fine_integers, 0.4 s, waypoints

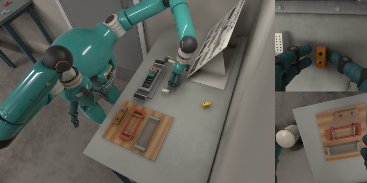R 373 -233 260, 0 0 -100, 0 100 0, 126, tips 0 -75 146, 12 74 147, -12 74 147. L 472 181 27, -21 -16 -96, -15 98 -13, 30, tips 0 24 146, 12 -23 146, -12 -23 147. Base. Camera 785 -373 793, -45 42 -79, 80 58 -15
37261,-23280,26008,-12,-31408,-20,12610,0,-7488,14559,1151,7362,14674,-1152,7362,14674,47209,18063,2709,2026,-29074,2228,2957,0,2394,14578,1152,-2258,14632,-1152,-2289,14665,0,0,0

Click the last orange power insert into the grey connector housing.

37257,-23278,26012,-10,-31409,-19,12610,0,-7487,14560,1152,7360,14675,-1151,7360,14675,47209,18063,6909,748,-29367,2405,3218,0,2803,14576,1151,-2670,14629,-1152,-2704,14663,-12,29,0
